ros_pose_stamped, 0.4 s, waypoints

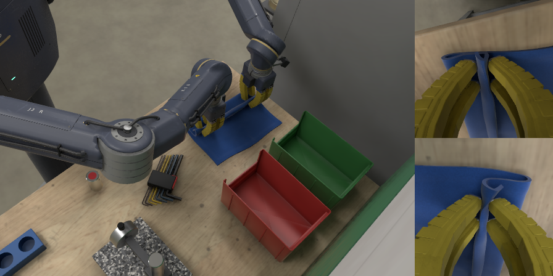R 534 149 916, 0 0 -100, -86 51 0, 6. L 627 310 916, -1 0 -100, 86 -51 -1, 12. Camera 729 -487 1929, -15 51 -85, 93 37 6
right_pose: {position: {x: 0.5337, y: 0.1487, z: 0.9161}, orientation: {x: 0.494, y: -0.869, z: -0.001, w: 0.000}}
right_gripper: {position: 0.0063}
left_pose: {position: {x: 0.6269, y: 0.3097, z: 0.9155}, orientation: {x: -0.869, y: -0.494, z: 0.004, w: 0.002}}
left_gripper: {position: 0.0120}

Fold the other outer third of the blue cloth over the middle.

right_pose: {position: {x: 0.5331, y: 0.1490, z: 0.9168}, orientation: {x: 0.494, y: -0.869, z: 0.001, w: -0.001}}
right_gripper: {position: 0.0360}
left_pose: {position: {x: 0.6264, y: 0.3099, z: 0.9155}, orientation: {x: -0.870, y: -0.494, z: 0.002, w: 0.001}}
left_gripper: {position: 0.0359}
